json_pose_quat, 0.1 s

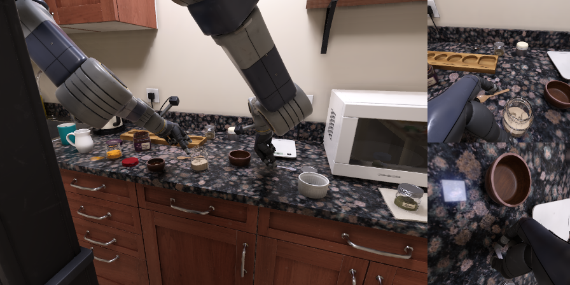R 551 -297 28, -20 -59 -79, 69 48 -53, 2, tips 14 34 124, 16 60 126, 7 43 67, -10 43 59, -22 40 53. L 471 12 97, 25 -53 -81, -91 -41 -1, 92, tips 16 8 124, 24 -98 127, 6 -101 126, -10 -41 66, -21 -39 60. Base. Camera -262 -352 409, 88 31 -35, 33 -94 -1
{"right": {"position": [0.551, -0.297, 0.028], "rotation": [0.034, 0.391, 0.860, -0.326], "gripper": 0.002, "thumb": [0.014, 0.034, 0.124], "index": [0.016, 0.060, 0.126], "middle": [0.007, 0.043, 0.067], "ring": [-0.010, 0.043, 0.059], "little": [-0.022, 0.040, 0.053]}, "left": {"position": [0.471, 0.012, 0.097], "rotation": [0.164, 0.799, -0.516, 0.262], "gripper": 0.092, "thumb": [0.016, 0.008, 0.124], "index": [0.024, -0.098, 0.127], "middle": [0.006, -0.101, 0.126], "ring": [-0.010, -0.041, 0.066], "little": [-0.021, -0.039, 0.060]}, "base": [0.000, 0.000, 0.000]}

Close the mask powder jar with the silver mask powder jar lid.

{"right": {"position": [0.552, -0.297, 0.028], "gripper": 0.003, "thumb": [0.015, 0.034, 0.124], "index": [0.015, 0.060, 0.126], "middle": [0.007, 0.043, 0.071], "ring": [-0.010, 0.040, 0.063], "little": [-0.021, 0.039, 0.058]}, "left": {"gripper": 0.093, "thumb": [0.016, 0.008, 0.125], "index": [0.024, -0.101, 0.126], "middle": [0.006, -0.100, 0.126], "ring": [-0.010, -0.041, 0.065]}}
